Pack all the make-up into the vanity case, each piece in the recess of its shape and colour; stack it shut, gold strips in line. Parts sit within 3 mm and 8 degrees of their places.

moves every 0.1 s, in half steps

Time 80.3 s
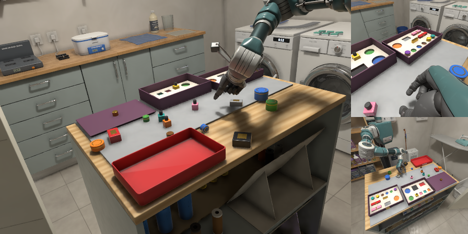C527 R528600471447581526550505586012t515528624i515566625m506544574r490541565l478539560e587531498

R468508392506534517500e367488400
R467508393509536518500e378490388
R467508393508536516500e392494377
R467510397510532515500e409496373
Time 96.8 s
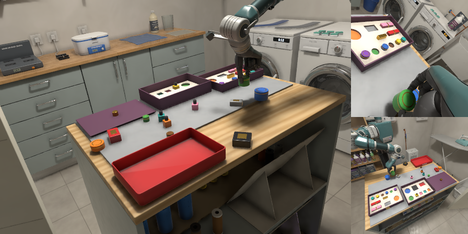C527 R552590488500600499558501582021t515521624i515571625m506543563r490540557l479541552e603510505

R417490570501482502500
R417496570501482502500
R418498572503482501500
R418500572503484501500
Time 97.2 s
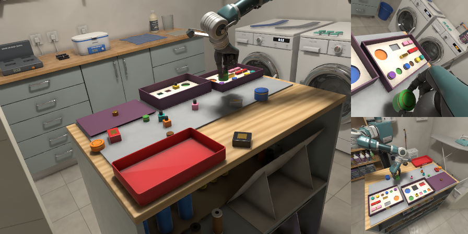C527 R537589501500600498549501587022t515521624i515571625m506545563r490542556l478541551e597510503

R418498572503484501500e453504478
R415498571501484502500
R415498571502482503500
R418506572502482503500
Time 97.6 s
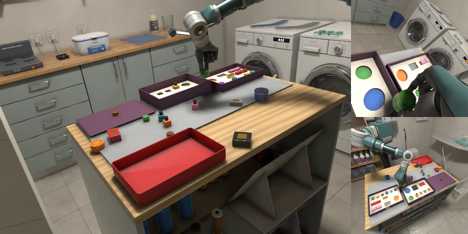C527 R519589517501600499538501592022t515521624i515571625m506545563r490542556l478541551e587512498

R421512570503482501500
R425522565503484501500
R433532555504486502500
R455542537502490503500
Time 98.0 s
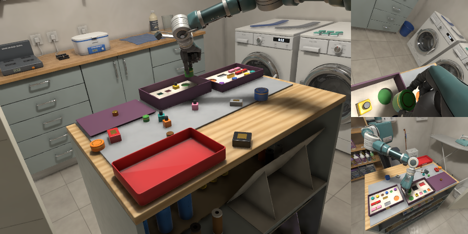C527 R501594533501600499526500596022t515521624i515571625m506545563r490542556l478541551e574521489

R474548519501492502500t502512498r500501499
R490540507
R497528499
R501514497
